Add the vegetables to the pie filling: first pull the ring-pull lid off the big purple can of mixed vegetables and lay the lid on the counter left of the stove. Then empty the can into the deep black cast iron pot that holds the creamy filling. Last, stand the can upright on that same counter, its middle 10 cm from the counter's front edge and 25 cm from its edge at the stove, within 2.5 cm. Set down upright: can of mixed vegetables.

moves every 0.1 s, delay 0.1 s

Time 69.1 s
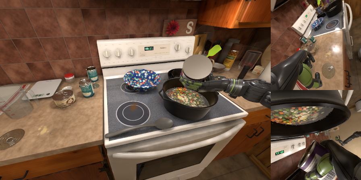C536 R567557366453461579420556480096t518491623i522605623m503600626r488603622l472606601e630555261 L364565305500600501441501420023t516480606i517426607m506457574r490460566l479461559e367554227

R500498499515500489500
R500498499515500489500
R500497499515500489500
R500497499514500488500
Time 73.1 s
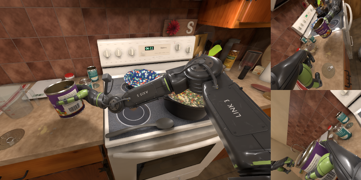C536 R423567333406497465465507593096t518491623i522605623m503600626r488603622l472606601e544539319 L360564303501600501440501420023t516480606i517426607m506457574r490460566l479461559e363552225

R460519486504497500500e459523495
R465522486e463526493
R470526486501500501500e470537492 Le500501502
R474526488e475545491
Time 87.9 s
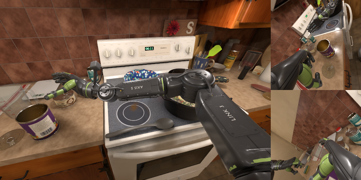C536 R422556335408497460460501592096t515470612i521623612m504624613r488624610l471621589e549549323 L364566305501600501441501420023t516480606i517426607m506457574r490460566l479461559e368554226

hold
hold
hold
hold
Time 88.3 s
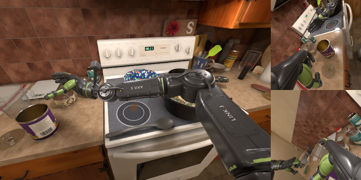C536 R422556335408497460460501592096t515470612i521623612m504624613r488624610l471621589e549549323 L364566305501600501441501420023t516480606i517426607m506457574r490460566l479461559e368554226

hold
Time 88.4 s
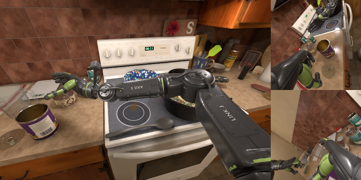C536 R422556335408497460460501592096t515470612i521623612m504624613r488624610l471621589e549549323 L364566305501600501441501420023t516480606i517426607m506457574r490460566l479461559e368554226

hold
hold
hold
hold
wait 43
done
